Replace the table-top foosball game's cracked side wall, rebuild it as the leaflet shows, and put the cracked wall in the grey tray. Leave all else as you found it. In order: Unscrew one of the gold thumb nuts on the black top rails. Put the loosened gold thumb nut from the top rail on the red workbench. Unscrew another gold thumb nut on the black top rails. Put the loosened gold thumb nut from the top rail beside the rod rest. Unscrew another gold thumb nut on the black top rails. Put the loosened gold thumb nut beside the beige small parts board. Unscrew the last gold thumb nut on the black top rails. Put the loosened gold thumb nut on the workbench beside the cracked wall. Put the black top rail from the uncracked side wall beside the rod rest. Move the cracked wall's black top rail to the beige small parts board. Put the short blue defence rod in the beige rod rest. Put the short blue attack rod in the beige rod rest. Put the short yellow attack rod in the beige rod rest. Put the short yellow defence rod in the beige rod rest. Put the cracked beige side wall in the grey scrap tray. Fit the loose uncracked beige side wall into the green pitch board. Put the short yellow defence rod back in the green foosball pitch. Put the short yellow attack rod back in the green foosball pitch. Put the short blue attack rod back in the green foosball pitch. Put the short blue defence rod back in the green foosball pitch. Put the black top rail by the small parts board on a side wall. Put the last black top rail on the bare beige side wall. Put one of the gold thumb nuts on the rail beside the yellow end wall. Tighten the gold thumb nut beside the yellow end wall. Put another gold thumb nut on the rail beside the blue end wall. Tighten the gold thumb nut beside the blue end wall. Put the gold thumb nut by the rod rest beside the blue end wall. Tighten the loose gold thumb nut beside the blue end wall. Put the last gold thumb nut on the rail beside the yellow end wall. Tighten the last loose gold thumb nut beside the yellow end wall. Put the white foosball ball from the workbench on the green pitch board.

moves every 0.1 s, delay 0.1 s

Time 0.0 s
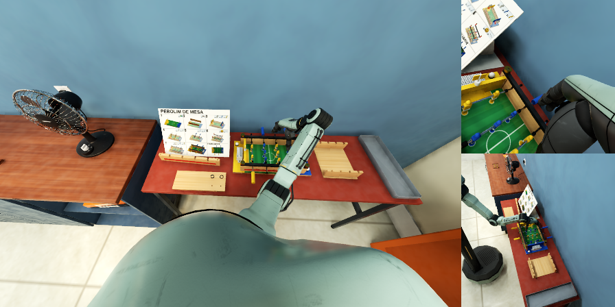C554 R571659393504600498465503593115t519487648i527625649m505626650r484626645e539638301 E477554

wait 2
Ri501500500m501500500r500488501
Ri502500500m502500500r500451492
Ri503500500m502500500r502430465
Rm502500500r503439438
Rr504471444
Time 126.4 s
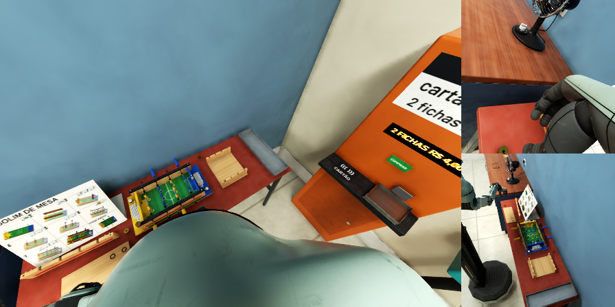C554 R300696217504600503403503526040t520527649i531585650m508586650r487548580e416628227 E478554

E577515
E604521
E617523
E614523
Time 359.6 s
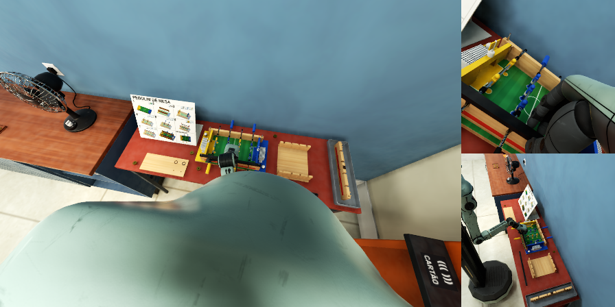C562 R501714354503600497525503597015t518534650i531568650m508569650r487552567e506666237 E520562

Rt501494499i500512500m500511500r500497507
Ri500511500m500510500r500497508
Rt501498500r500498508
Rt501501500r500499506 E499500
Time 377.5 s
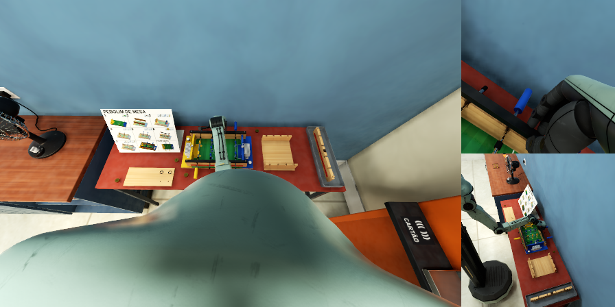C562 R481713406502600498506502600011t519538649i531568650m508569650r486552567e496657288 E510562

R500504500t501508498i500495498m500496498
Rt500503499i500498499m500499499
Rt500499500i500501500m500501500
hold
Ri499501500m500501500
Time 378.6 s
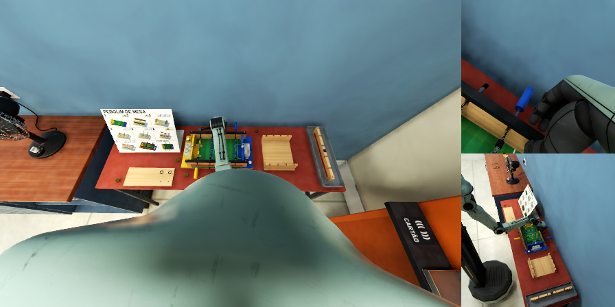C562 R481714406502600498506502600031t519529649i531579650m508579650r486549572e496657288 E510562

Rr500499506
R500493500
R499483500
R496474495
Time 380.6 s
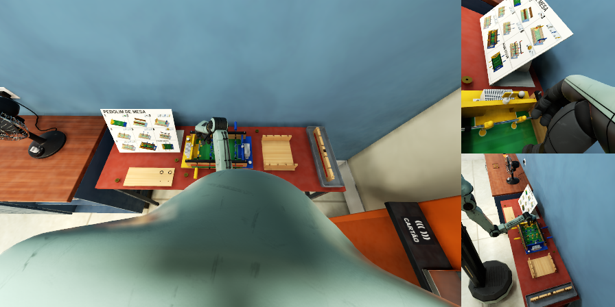C562 R459699379504600501425502567043t519525649i531588650m508587650r487548579e498661277 E510562

R487500480499481500500
R486500481499482500500
R485501481499482500500
R485501480499481500500
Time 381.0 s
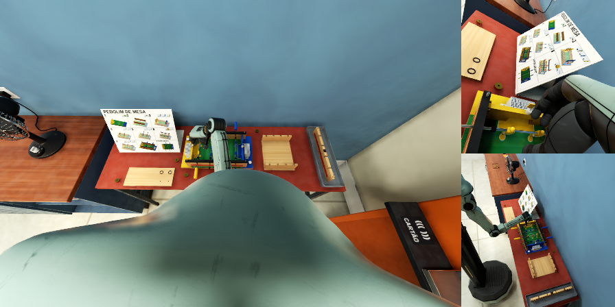C562 R453699372504600502411502546043t519525649i531588650m508587650r487548579e498661277 E510562

R485500480499481500500
R486500481499482500500
R487501482499482500500
R486501481499481501500
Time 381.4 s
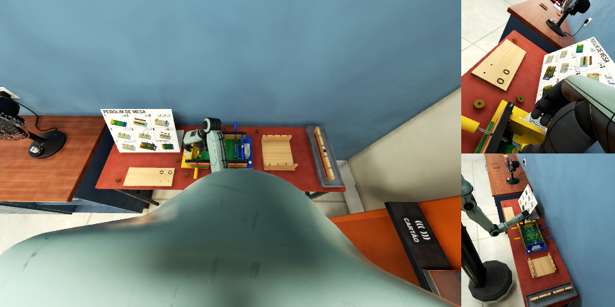C562 R446700362504600503402503519043t519525649i531588650m508587650r487548579e496661277 E510562

R486500481499481501500
R486500481500482500500
R486500481500482500500
R487500481499481500500
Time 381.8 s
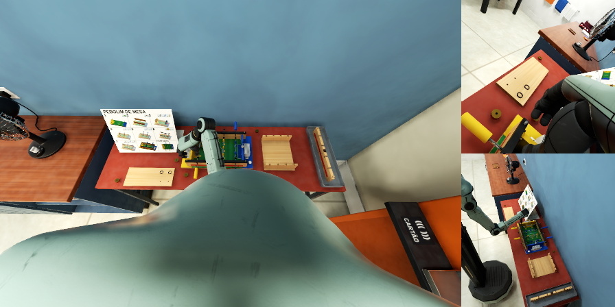C562 R438700352502600504401503486043t519525649i531588650m508587650r487548579e493660279 E510562

R488500482499481500500
R489501484500482500500
R490503486500482500500
R491503488499481500500
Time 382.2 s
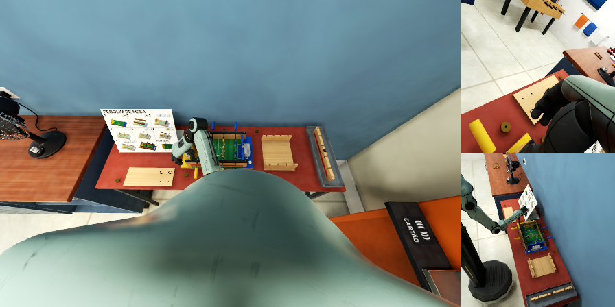C562 R433700343501600505409503459043t519525649i531588650m508587650r487548579e489659281 E510562

R492504490499482499500
R490515487500487499500
R486529481500494500500
R489540484
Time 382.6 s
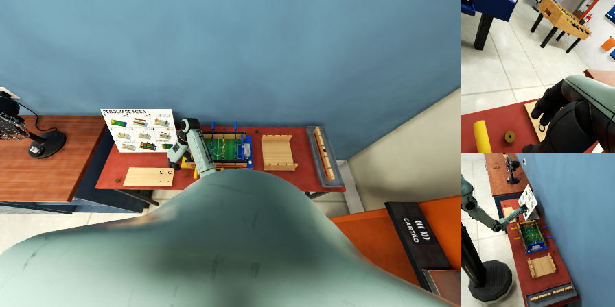C562 R428706337501600505421504439043t519525649i531588650m508587650r487548579e486658281 E510562

R496546492
R501541499500500501500
R501530502
R501516502
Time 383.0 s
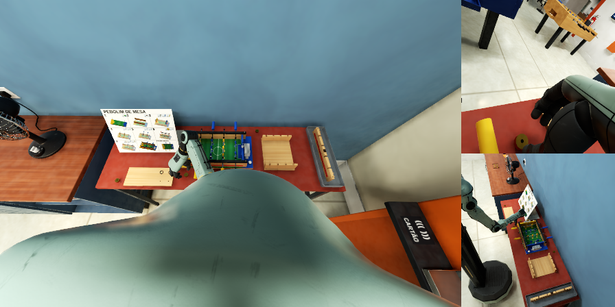C562 R426724334501600504422503438043t519525649i531588650m508587650r487548579e486658281 E510562

hold
hold
hold
R500508499
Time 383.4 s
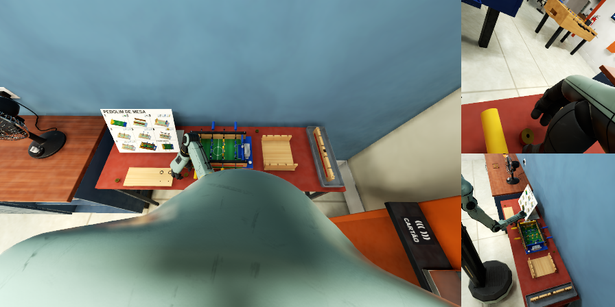C562 R426726334500600504421503438043t519525649i531588650m508587650r487548579e486659281 E510562

R500516499
R501516500
R501511500
R501506500
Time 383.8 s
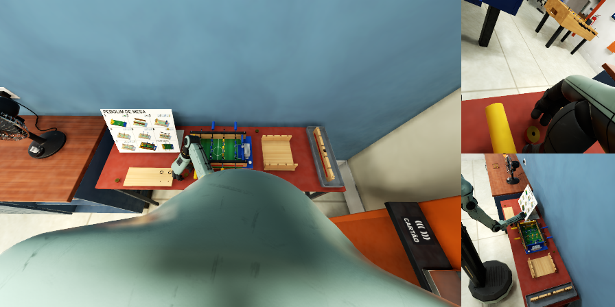C562 R426731334500600504421503438043t519525649i531588650m508587650r487548579e486658281 E510562

R500502500
hold
Rt500504500i500498500m500499500
Rt500507500i500495500m500495500
R500500500t500510500i500491500m500492500
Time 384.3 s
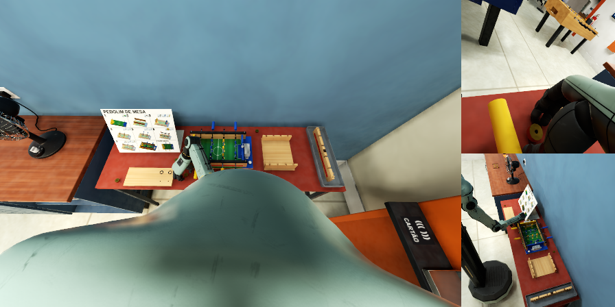C562 R426733334500600504421503438041t520526649i531587650m508587650r487548579e486658281 E510562

Rt500512500i500489500m500489500
Rt500503500i500492500m500493500
Rt500504498i500498499m500498499
Rt501510497i499496498m500496498r500501497
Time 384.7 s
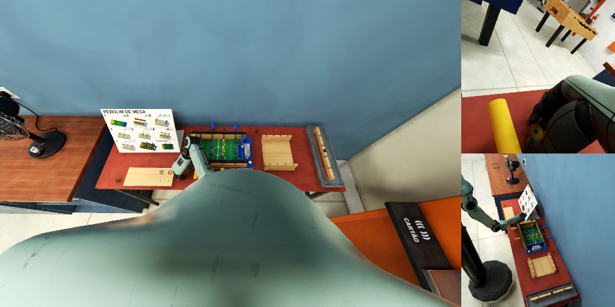C562 R426733334500600504421503438022t520535649i531576650m508577650r487548579e486658281 E510562

Rt501516496i499494498m500494498r500500496
Rm500493498
Rt501512497r500500497
Ri499494498m499492497r500500497
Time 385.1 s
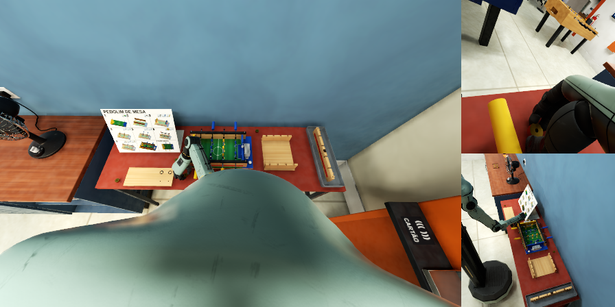C562 R426733334500600504421503438018t520539648i531575649m508577650r487548576e486658281 E510562

Rr500500497
Rr500501497
Rm500493497r500501497
hold
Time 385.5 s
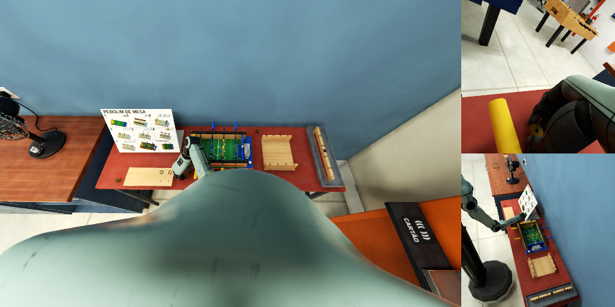C562 R426733334500600504421503438017t520539648i530575649m507576649r487549572e486658281 E510562

Rr500501497
hold
R500499500
R499493500t500512497m500494498r500502499
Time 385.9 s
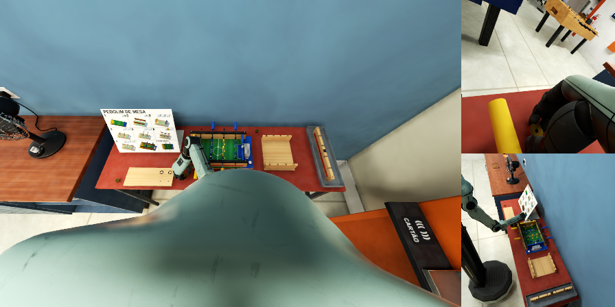C562 R426733334500600504421503438017t520539648i530575649m508576649r487550569e486658281 E510562

R499487499
R500484500
R500484500
R500490501
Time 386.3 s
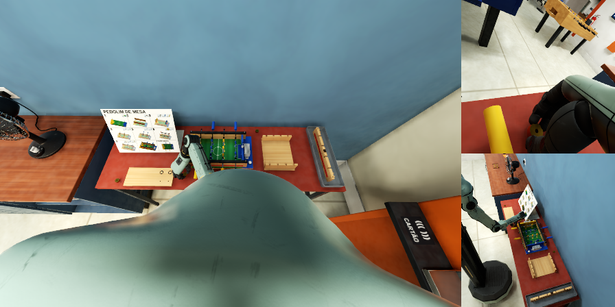C562 R426727334500600505421503438018t519539648i530575649m508576649r487552568e486659280 E510562

R500497500
hold
hold
R500488500
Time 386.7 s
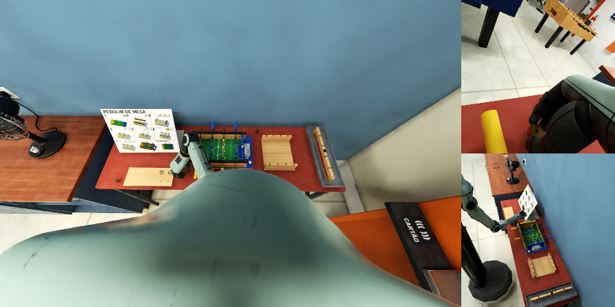C562 R426726334500600504421503438018t519539648i530575649m508576649r487552568e486659280 E510562

R500475501
R500464500
R501456502
R504458514499498499500
